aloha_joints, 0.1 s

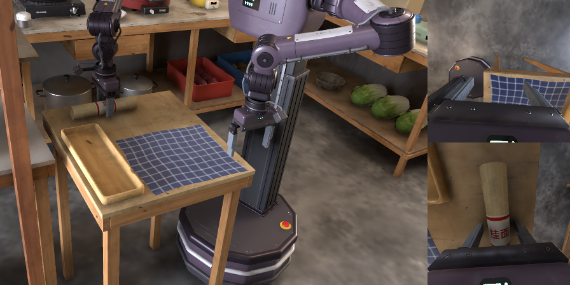R joints 81 56 -111 89 -61 -5 141, 464 -330 20, 0 0 -100, -32 -95 0, 68. L joints 94 49 -114 115 -70 -6 44, 401 197 102, 0 0 -100, 94 -35 0, 110. Torso joints 760. Camera 1340 706 774, -70 -47 -54, -61 78 12
[1.638, 0.852, -1.987, 2.005, -1.217, -0.112, 0.768, 1.00, 1.406, 0.981, -1.936, 1.562, -1.062, -0.094, 2.469, 0.62, 0.760]

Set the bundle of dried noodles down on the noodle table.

[1.637, 0.852, -1.988, 2.004, -1.217, -0.112, 0.767, 1.00, 1.406, 0.974, -1.935, 1.556, -1.073, -0.094, 2.480, 0.58, 0.760]
